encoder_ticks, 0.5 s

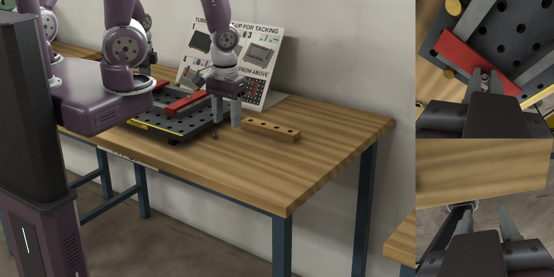R joints 41 5 39 124 0 13 -41, 240 -345 1032, -1 1 -100, 0 -100 -1, 48. L joints 1 37 35 82 0 27 -60, 469 198 955, 0 0 -100, -86 -51 0, 17. Torso joints 840. Base. Camera -758 -1143 1603, 68 59 -44, 63 -77 -5
2517,2103,2489,3456,2051,2199,1578,48,2061,2471,2444,2977,2043,2351,1360,17,840,0,0,2048

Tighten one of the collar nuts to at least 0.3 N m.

2519,2102,2490,3458,2052,2198,1576,48,2062,2468,2445,2980,2044,2350,1482,0,840,0,0,2048
